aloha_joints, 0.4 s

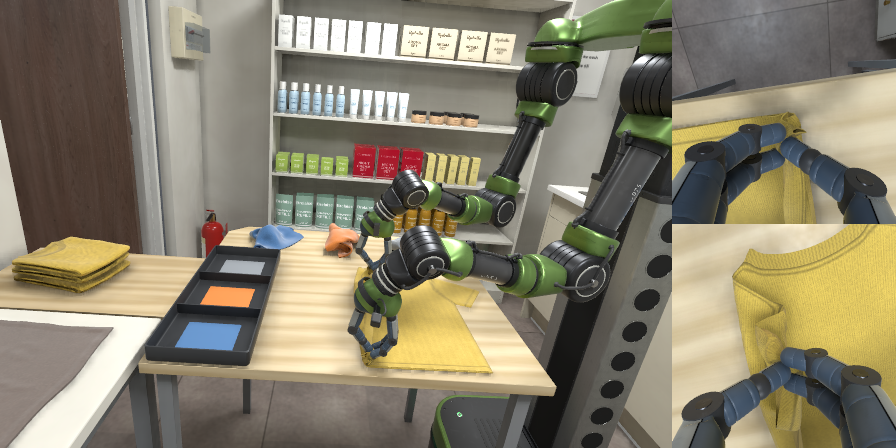R joints -28 12 98 -25 -78 -143, 547 -20 66, 0 0 -100, -98 18 0, 0, tips 0 -3 141, 12 6 144, -12 6 144. L joints 13 10 95 19 -70 152, 581 301 34, 0 -1 -100, 97 -25 0, 0, tips 0 6 143, 12 -7 144, -12 -6 144. Torso joints 646. Base. Camera 706 966 534, -5 -94 -34, -100 2 8
[0.227, 0.173, 1.663, 0.330, -1.215, 2.646, 0.00, 0.000, 0.006, 0.143, 0.012, -0.007, 0.144, -0.012, -0.006, 0.144, -0.496, 0.207, 1.712, -0.428, -1.357, -2.493, 0.00, 0.000, -0.003, 0.141, 0.012, 0.006, 0.144, -0.012, 0.006, 0.144, 0.646, 0.000, 0.000, 0.000]

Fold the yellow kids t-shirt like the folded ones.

[0.233, 0.142, 1.689, 0.334, -1.213, 2.638, 0.00, 0.000, -0.013, 0.132, 0.012, 0.007, 0.138, -0.012, 0.007, 0.137, -0.547, 0.104, 1.780, -0.457, -1.346, -2.434, 0.00, 0.000, 0.011, 0.132, 0.012, -0.007, 0.137, -0.012, -0.008, 0.137, 0.646, 0.000, 0.000, 0.000]
